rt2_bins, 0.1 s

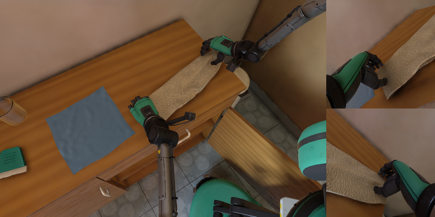R 326 -630 839, 26 -15 -95, 81 -51 30, 40, tips 15 20 125, 21 74 125, 4 75 125, -13 75 122, -27 76 109. L 509 -331 841, 20 -22 -95, -63 71 -30, 41, tips 15 -19 124, 21 -74 125, 4 -75 125, -12 -75 122, -28 -77 109. Camera 372 -41 1518, 11 -42 -90, -97 -24 -1

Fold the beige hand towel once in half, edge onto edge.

0 128 128 126 127 127 128 149 128 128 128 128 128 128 128 128 128 128 128 128 128 128 128 128 128 126 128 128 128 146 128 128 128 128 128 128 128 128 128 128 128 128 128 128 128
